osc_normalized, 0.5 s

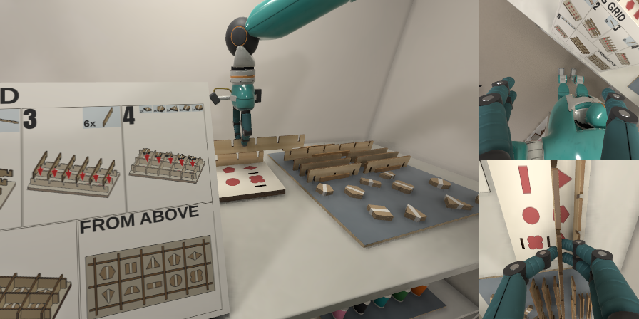R 480 -399 115, 3 -6 -100, 84 -55 6, 0, tips 0 -8 143, 12 9 146, -12 9 146. L 339 154 454, 0 0 -100, 0 -100 0, 126, tips 0 75 145, 12 -74 147, -12 -74 147. Base. Head -46 25. Camera 172 -66 267, 63 -65 -42, -72 -70 0

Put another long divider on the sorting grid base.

[0.234, 0.580, -0.058, -0.013, -0.012, 0.000, 1.00, 0.000, 0.000, 0.000, 0.000, 0.000, 0.000, 0.000, 0.000, 0.000, 0.000, 0.000, 0.000, 0.000, 0.000, 0.000, -1.00, 0.000, 0.000, 0.000, 0.000, 0.000, 0.000, 0.000, 0.000, 0.000, 0.000, 0.000, 0.000, 0.000, 0.000]
